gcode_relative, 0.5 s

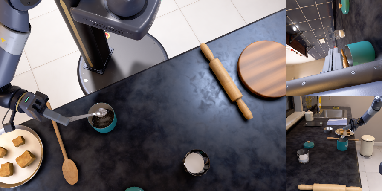R 62 -507 135, 99 -7 -14, -15 -10 -98, 1. Camera 334 -581 899, -10 28 -95, 94 34 0

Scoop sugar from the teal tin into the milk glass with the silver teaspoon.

G91 G1 X75.3 Y-14.4 Z26.1 A0.4 B-1.1 C3.2 S0.0
